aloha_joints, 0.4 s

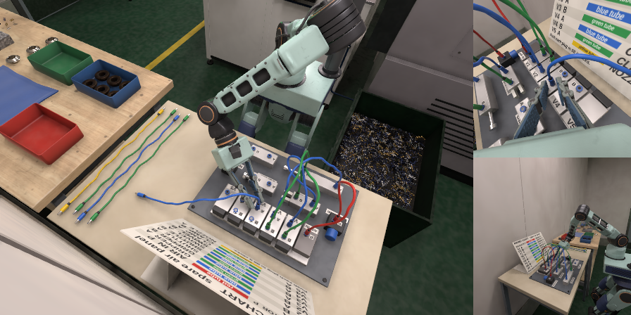R joints -36 51 -55 122 101 82 -146, 516 119 938, 31 67 -67, 91 -42 0, 22. Torso joints 380. Base. Camera 860 223 1651, -51 -25 -82, -49 87 4
[-0.620, 0.899, -0.967, 2.124, 1.763, 1.423, -2.544, 0.16, 0.380, 0.000, 0.000, 0.000]

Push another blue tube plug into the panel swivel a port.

[-0.633, 0.832, -1.107, 2.104, 1.582, 1.432, -2.505, 0.16, 0.380, 0.000, 0.000, 0.000]
